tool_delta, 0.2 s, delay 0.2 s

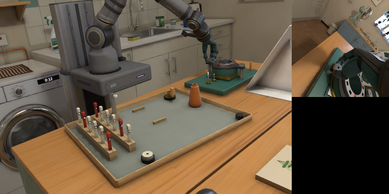R 269 306 1215, -2 100 3, 81 0 59, 19, tips 13 22 105, 18 54 105, 3 53 105. Base. Camera 1264, -3 36 93, 100 9 0

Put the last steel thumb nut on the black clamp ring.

R499500501500500592485t501512497i499493498m500498500 B500500500
